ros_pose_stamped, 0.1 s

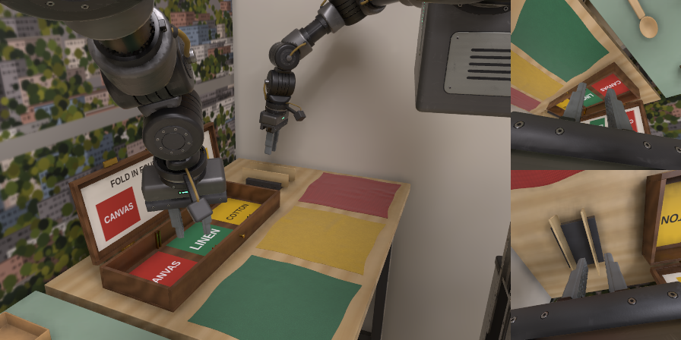R 521 -488 132, 15 -2 -99, 11 99 0, 26. L 436 217 232, 12 -39 -91, 90 44 -7, 30. Base. Camera 151 756 553, 30 -89 -35, -95 -32 -1
right_pose: {position: {x: 0.5208, y: -0.4882, z: 0.1320}, orientation: {x: 0.053, y: 0.996, z: -0.004, w: 0.074}}
right_gripper: {position: 0.0264}
left_pose: {position: {x: 0.4359, y: 0.2169, z: 0.2318}, orientation: {x: 0.512, y: 0.833, z: -0.136, w: 0.158}}
left_gripper: {position: 0.0298}
base: {forward: 0.0000, left: 0.0000, turn_left: 0.000}

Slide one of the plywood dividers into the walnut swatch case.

right_pose: {position: {x: 0.5272, y: -0.5030, z: 0.0997}, orientation: {x: 0.057, y: 0.995, z: -0.003, w: 0.087}}
left_pose: {position: {x: 0.4045, y: 0.2414, z: 0.1943}, orientation: {x: 0.582, y: 0.777, z: -0.157, w: 0.181}}
base: {forward: 0.0002, left: 0.0000, turn_left: 0.000}
